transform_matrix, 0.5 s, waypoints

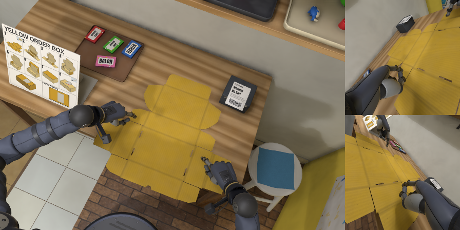R 485 -213 836, 14 12 -98, 75 64 18, 0, tips 32 78 94, 29 110 122, 6 40 64, -10 37 59, -22 37 55. L 525 186 848, 0 -1 -100, -88 47 -1, 0, tips 32 -78 95, 29 -110 122, 5 -41 64, -10 -37 58, -22 -37 55. Base. Camera 223 -82 1812, 40 9 -91, 38 -92 8
right matrix: -0.650 0.747 0.138 0.485 0.760 0.639 0.119 -0.213 0.001 0.182 -0.983 0.836; gripper: 0.000; thumb: 0.032 0.078 0.094; index: 0.029 0.110 0.122; middle: 0.006 0.040 0.064; ring: -0.010 0.037 0.059; little: -0.022 0.037 0.055
left matrix: -0.466 -0.885 0.004 0.525 -0.885 0.466 -0.006 0.186 0.004 -0.007 -1.000 0.848; gripper: 0.000; thumb: 0.032 -0.078 0.095; index: 0.029 -0.110 0.122; middle: 0.005 -0.041 0.064; ring: -0.010 -0.037 0.058; little: -0.022 -0.037 0.055
base: 0.000 0.000 0.000

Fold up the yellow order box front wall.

right matrix: -0.732 0.565 0.382 0.320 0.682 0.605 0.411 -0.106 0.001 0.561 -0.828 0.793; middle: 0.006 0.041 0.064; little: -0.021 0.037 0.054
left matrix: -0.883 -0.470 0.001 0.518 -0.470 0.883 -0.007 0.062 0.003 -0.007 -1.000 0.853; thumb: 0.033 -0.078 0.095; index: 0.028 -0.110 0.122; ring: -0.010 -0.038 0.058; little: -0.022 -0.037 0.054
